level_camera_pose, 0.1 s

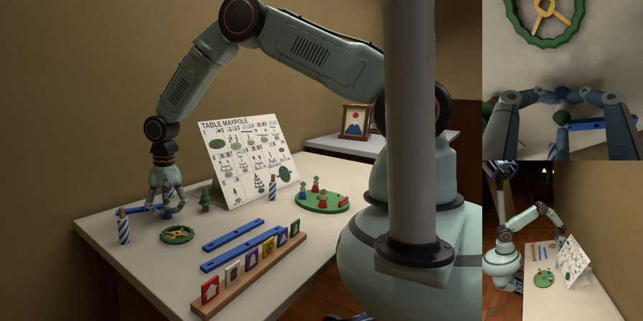R -212 376 782, 0 100 1, -98 0 22, 16, tips 0 -17 133, 13 7 133, -13 8 133. Base. Camera 393, 1 26 96, 100 -2 0
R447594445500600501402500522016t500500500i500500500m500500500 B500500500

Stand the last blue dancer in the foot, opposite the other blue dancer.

R447594445500600501402500522001t500505498i493496496m505497496
